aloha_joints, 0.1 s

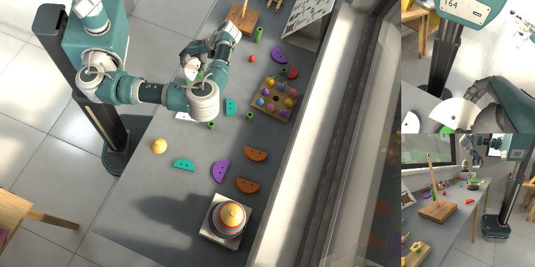R joints 100 14 -105 96 138 -85 -82, 348 54 1028, -10 -22 -97, -94 35 1, 50, tips 15 15 124, 24 80 125, 7 80 125, -10 43 56, -21 42 51. Torso joints 727. Base. Camera 384 -652 2061, 1 38 -93, 100 6 4
[1.748, 0.242, -1.825, 1.671, 2.415, -1.480, -1.428, 0.52, 0.015, 0.015, 0.124, 0.024, 0.080, 0.125, 0.007, 0.080, 0.125, -0.010, 0.043, 0.056, -0.021, 0.042, 0.051, 0.727, 0.000, 0.000, 0.000]

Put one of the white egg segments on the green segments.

[1.722, 0.157, -1.822, 1.593, 2.402, -1.475, -1.427, 0.36, 0.016, 0.026, 0.123, 0.023, 0.075, 0.124, 0.006, 0.073, 0.124, -0.010, 0.042, 0.056, -0.021, 0.042, 0.051, 0.727, 0.000, 0.000, 0.000]
